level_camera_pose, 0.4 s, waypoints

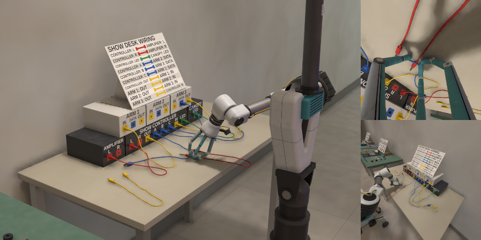R 65 928 2028, -42 88 21, -29 9 -95, 19, tips 0 -35 199, 5 3 198, -7 4 200. Base. Camera 940, 0 35 94, 100 -1 0
R516732757458588521471509405019t500500500i500500500m500500500 B500500500

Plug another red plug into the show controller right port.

R517733758478597510471503404028i514502505m501499500
